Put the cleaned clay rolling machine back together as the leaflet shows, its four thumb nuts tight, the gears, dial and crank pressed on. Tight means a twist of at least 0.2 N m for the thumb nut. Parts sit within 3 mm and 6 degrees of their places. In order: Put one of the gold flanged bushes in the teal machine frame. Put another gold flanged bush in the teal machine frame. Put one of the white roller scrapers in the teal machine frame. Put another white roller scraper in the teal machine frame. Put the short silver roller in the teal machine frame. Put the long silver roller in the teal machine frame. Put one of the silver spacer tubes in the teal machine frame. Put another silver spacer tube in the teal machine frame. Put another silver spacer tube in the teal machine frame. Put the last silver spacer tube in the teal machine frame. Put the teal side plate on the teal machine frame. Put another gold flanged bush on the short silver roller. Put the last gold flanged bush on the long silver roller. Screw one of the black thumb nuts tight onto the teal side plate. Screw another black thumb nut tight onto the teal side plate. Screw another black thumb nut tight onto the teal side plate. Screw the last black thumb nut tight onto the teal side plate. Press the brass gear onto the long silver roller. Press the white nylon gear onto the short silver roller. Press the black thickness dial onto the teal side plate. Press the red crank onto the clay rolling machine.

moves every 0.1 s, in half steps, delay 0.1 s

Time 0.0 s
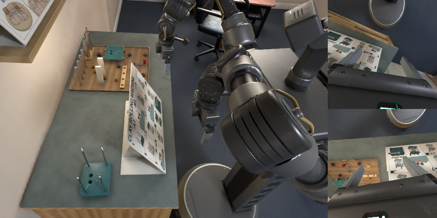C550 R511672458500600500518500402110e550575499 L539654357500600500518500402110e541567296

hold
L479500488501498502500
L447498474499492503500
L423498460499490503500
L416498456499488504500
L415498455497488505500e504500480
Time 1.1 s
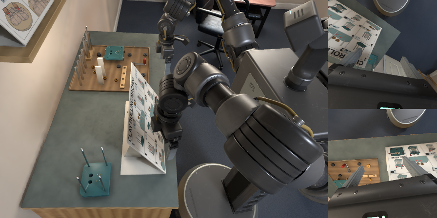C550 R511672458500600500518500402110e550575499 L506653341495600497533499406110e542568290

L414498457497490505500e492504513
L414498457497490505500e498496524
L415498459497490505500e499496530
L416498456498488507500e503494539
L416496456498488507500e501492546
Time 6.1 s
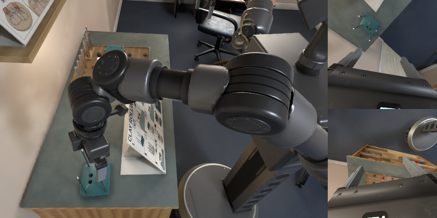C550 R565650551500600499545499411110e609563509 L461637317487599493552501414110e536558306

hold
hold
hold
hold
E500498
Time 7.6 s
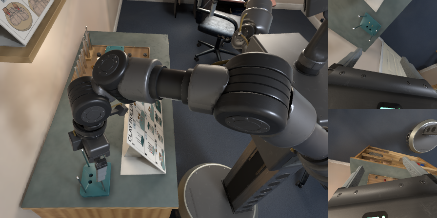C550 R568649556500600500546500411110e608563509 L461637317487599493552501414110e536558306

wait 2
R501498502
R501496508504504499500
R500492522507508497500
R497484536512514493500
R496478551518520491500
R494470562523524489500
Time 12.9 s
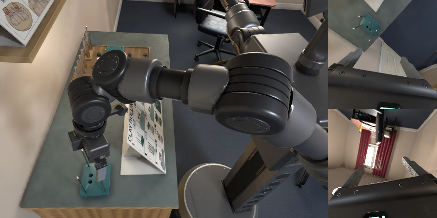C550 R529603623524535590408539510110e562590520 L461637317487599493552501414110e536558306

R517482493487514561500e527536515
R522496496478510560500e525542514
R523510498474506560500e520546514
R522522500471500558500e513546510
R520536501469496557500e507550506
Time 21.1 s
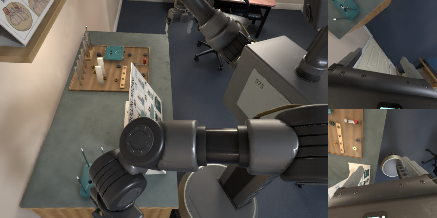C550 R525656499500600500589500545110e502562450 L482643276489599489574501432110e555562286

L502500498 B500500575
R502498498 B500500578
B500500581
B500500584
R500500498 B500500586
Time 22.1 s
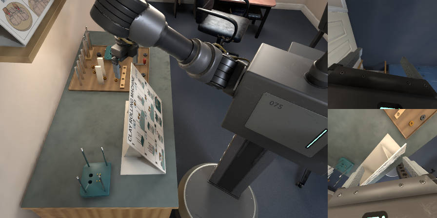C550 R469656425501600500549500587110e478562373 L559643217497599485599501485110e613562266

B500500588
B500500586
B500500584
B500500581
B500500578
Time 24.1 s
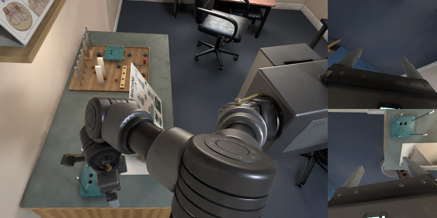C550 R473655309500600500474500597110e519562273 L683643220508599487581501558110e689562295

B461500499
R498498513498502501500 B449500499
B441500500
B437500501
L501500502500502500500 B438500501
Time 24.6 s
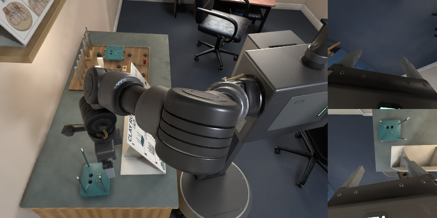C550 R467655332500600500475500597110e514562293 L677643244508599487581501558110e684562315

B441500500
B450500500
B461500500
B474500500
hold
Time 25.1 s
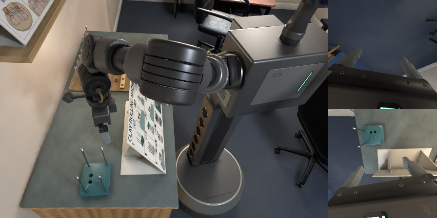C550 R461655357500600500475500597110e507562320 L670642269508599487582501558110e677562342

B498500494
L503506489 B501500484
B501500471
R496500508 B501500460
L492494507 B500500449
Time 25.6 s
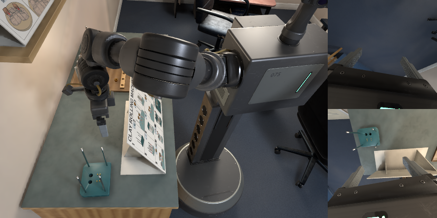C550 R458655365500600501480499598110e503562326 L663644265507599487585501553110e673562342

R496502506 B499500441
B500500433
R500500500 L499502498 B500500427
B500500422
B500500418
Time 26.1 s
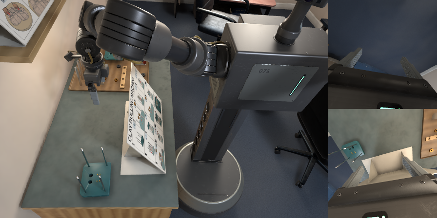C550 R448655401500600500503500600110e484562350 L625643257504599486595501533110e654562329

B500500417
B500500415
B500500418
B500500421
B500500425
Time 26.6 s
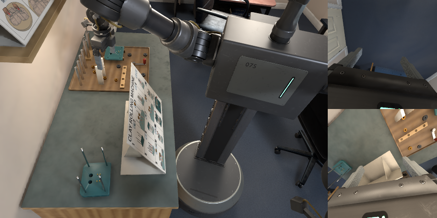C550 R449656448500600500532500595110e469562389 L575643258500599485600500503110e625562318

B500500432
B500500438
B500500447
R501498498 L504500498 B500500457
B500500469
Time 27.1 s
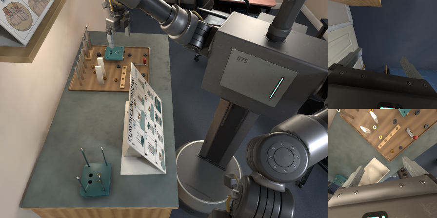C550 R459656482500600500553500585110e465562422 L539643269497599485598500481110e600562316

R500498496 B500500479
L503500497
R500498496 L503500497
L503500497
hold
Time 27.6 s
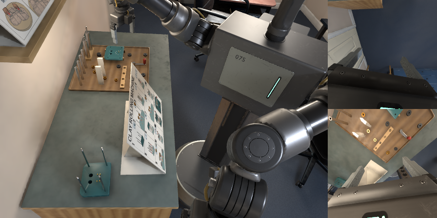C550 R462655488500600500557500582110e465562431 L532643272496599485597500476110e593562316

R502500501
hold
hold
hold
hold
R500500500500496500500 L499504502502500501500
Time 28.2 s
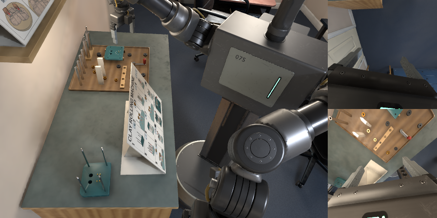C550 R462656488500600500557500582110e465562430 L533643272496599486597501476110e593562316

R498502499500492500496 L495508507505498504500
R496506500501484498500 L487514514509496508500
R494510499501476498493 L480520520512494512500
R494512499501470498500 L476528524516492514500
R492514499501466498496 L475532526519490517500
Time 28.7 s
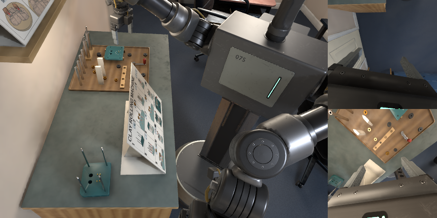C550 R461657488501600501548499588102e464563430 L530646274491599491597507479110e595564313

R492514499503464499500 L475532528519490517500
R492514499503464499496 L475530528519490517500
R492514499501464498500 L472530529521490518500
R491514500501464498496 L472530529521490518500
R491514500501466498500 L472530529519490517500
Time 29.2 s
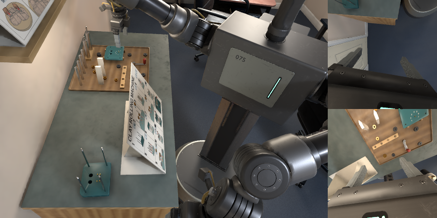C550 R459660488502600502518497598094e462567429 L523654282477597506597524490110e600571303

R492514499501466498496 L472530529519490517500
R492514499501464498500 L472530529519492517500
R492512499503464499496 L472530529521492518500
R492514499503464499500 L473528527520490520500
R494514499501464498496 L473528527518490519500
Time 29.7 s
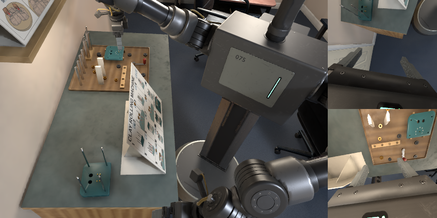C550 R457664488503600504486496599082e460571427 L516662289462590519592538503110e604581295

R491514500501464498500 L473528527519490517500
R491514500501464498496 L472528529521490518500
R491514500501464498500 L472528529521490518500
R491514500501466498496 L473528527519490517500
R491514500503466499500 L473528527519490517500
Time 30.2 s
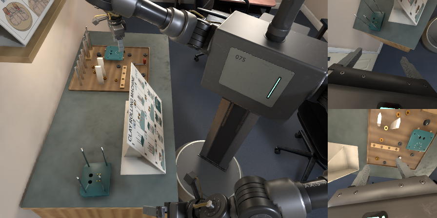C550 R454668488503600506455496589074e458575426 L508669296446579530584550519110e607594288

R492514499503464499496 L473526527518492519500
R492514499501464498500 L473528527518492519500
R492516499501464498496e496508500 L473528525521490518500
R491516500501464498500 L473528525521490518500
R492518499501464498496 L473526527521490518500
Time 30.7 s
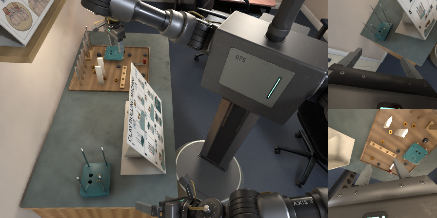C550 R452672487502600508429496571062e456579425 L501676303432564536574558535110e609610284

R492518499501466498500 L473526525519490517500
R492520499503464499496 L473526525519490517500
R492520499501464498500 L473526525518490519500
R491522500501464498496 L475528526518490519500
R491522500501464498500 L476528524519490517500
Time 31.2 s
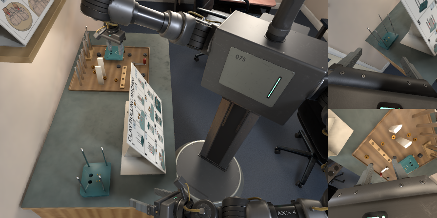C550 R450677487501599510410496544054e454583424 L494683310420546539561561551110e609628284

R493524501503464499496 L476526524521490518500
R494526499501464498500 L473526525521490518500
R495530498501464498496 L474526524519490517500
R494534499501466498500 L474526524518490519500
R494540499501466498497 L473526525518490519500
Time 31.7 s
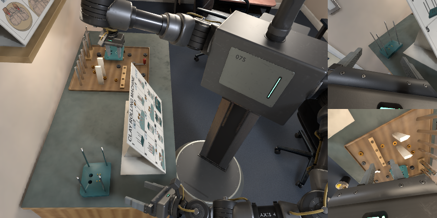C550 R448683487499599511401498513042e452589424 L487690316412527538546559566110e608647289

R496552500501464498500 L475528526519490517500
R497564501503464499500 L474524524519490517500
R499568502502468501500 L478526521517490516500
R498562499500472500497 L481520518516492514500
R500544500500480500500 L488514512511494509500
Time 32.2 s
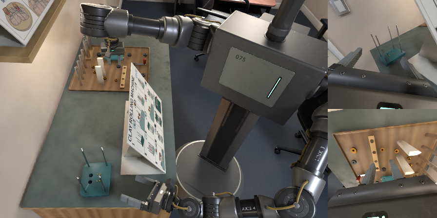C550 R446698487497599512402499482039e449600425 L481697322406507533532553579110e604665300

R502528501501488498500 L494508508508496508500
R503512499
L500502500
hold
hold
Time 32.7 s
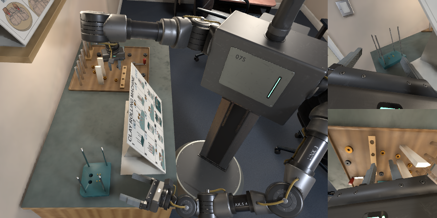C550 R447705487497599512404500472036e448606426 L479699324405500530526550583110e603670305

R500504500
R499512502
R499524502
R498534499e496516509
R497542501
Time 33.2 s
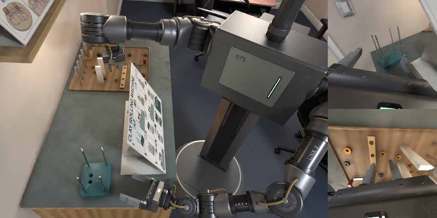C550 R446708487497599512404500472036e448607426 L479699324405500530526550583110e603670305

R499546502
R499548502
R497548501
R497544501501498503500
R499536502
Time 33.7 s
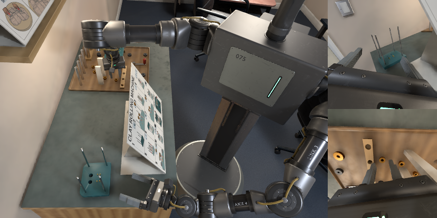C550 R446720488497599512404500472036e447615429 L479699324405500530526550583110e603670305

R499526502500500500500
R499516502
R500508500
hold
hold
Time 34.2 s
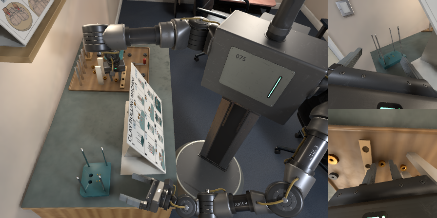C550 R445725488496599512404500472036e447620430 L479699324405500530526550583110e603670305

R500502500500500500464
hold
hold
hold
hold
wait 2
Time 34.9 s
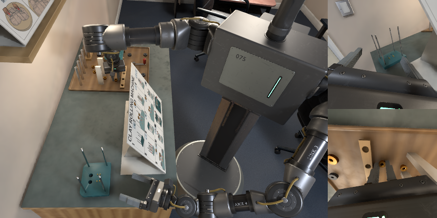C550 R445725488496599512404500472019e447620430 L479699324405500531526550583110e603670306

hold
R500490500
R501476498
R501454498
R501434498
R501416498
R500406500e509430489
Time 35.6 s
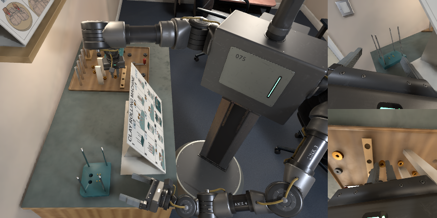C550 R445717488496599512404500472019e447614428 L479699324405500531526550583110e603670306

R500402500
R501402498
R499406482500502500500
R498418464500506500500
R493442436500512500500
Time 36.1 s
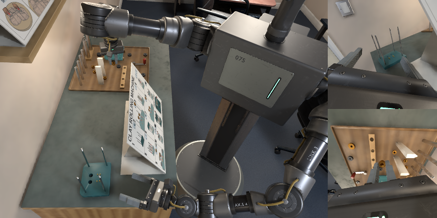C550 R445693486496599512404499473019e450597423 L479699324405500531526550582110e603671305

R488470414500516500500
R486486402501516498500
R487490400498516499500
R488490403498518499500e542484425
R488492403498518499500
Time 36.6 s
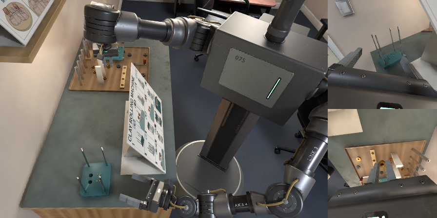C550 R442684465498599513401500485019e460590403 L479699324405500530526550583110e603671305

R488492403500516500500
R488492403500516500500
R489490401500516500500
R488488403500516500500e550484452
R491490402498516499500
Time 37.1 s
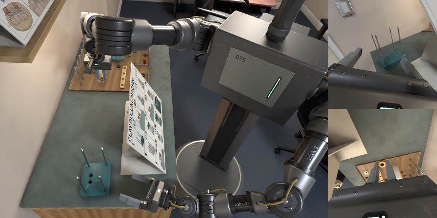C550 R439682440500599513400500500019e472588385 L479699324405500530526550583110e603671305

R493492401497516501500
R496494400499516502500
R496496400500516500500
R498496401500516500500
R497496403500516500500
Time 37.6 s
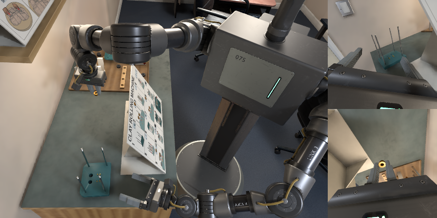C550 R438680414501599512401500515019e484585374 L479699324405500530526550583110e603671305

R500496402498514499500e530488482
R502496400498514499500
R502496400499514502500
R504498401499514502500
R505498399498514499500
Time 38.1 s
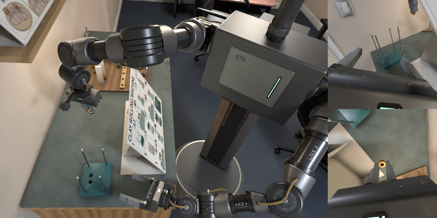C550 R438679389503599512404500528019e492584369 L479699324405500530526550583110e603670305

R504498401498514499500
R501498402500514500500
R503498403500514500500
R504496401497514501500
R502500400497514501500e483526499
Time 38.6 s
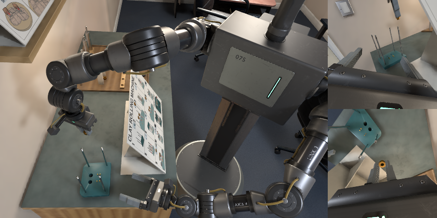C550 R439678363505599512408500540019e493585368 L479699324405500530526550583110e603670305

R502518411498512499500
R504542427500510500500e474564495
R501570457
R500590485
R500590500498500499500e491574492
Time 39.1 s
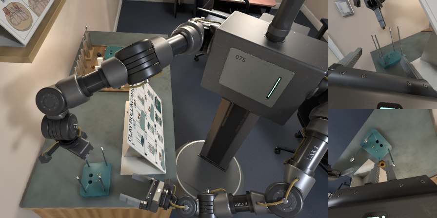C550 R440686343505599511412499548019e488597367 L479699324405500530526550583110e603671305

R501578503
R501554503
R500532500
R500514500
hold
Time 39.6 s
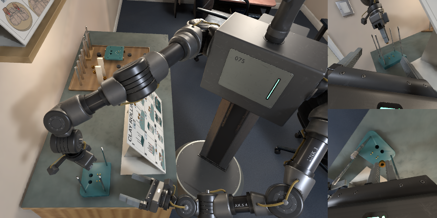C550 R440703343506599511412500548019e486610366 L479699324405500530526550583110e603671304

hold
R500502500
R500508500
R499518502
R498528504e496530500
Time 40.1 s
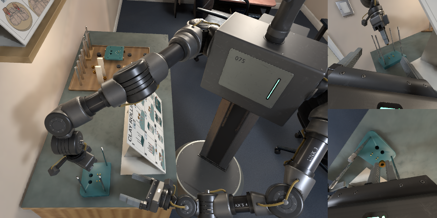C550 R440705343506599511412500548019e486611366 L479699324405500530526550583110e603671304

R498536504
R499542502
R498544499
R501542498
R500536500
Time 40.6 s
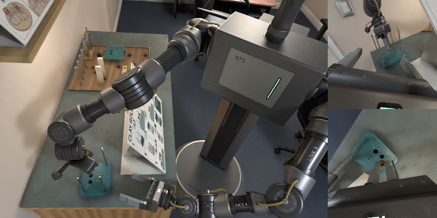C550 R439715343506599511412500548019e484619367 L479699324405500530526550583110e603671305

R499532502
R500522500
R502516501
hold
hold
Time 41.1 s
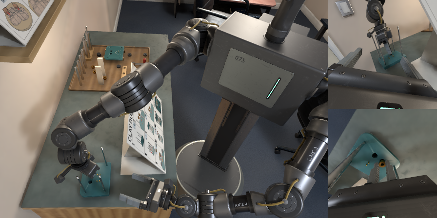C550 R439721343506599511412500548019e483625368 L479699324405500530526550583110e603671305

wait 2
R500500500
R497502501
R499504502
R499506502
R500506500
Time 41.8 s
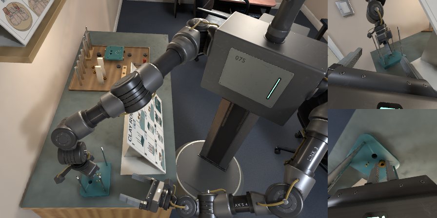C550 R439722343506599510412500548019e482626369 L479699324405500530526550583110e603671305

R500506500
R502508501e500514500
R500510500
R500510500
R500504500
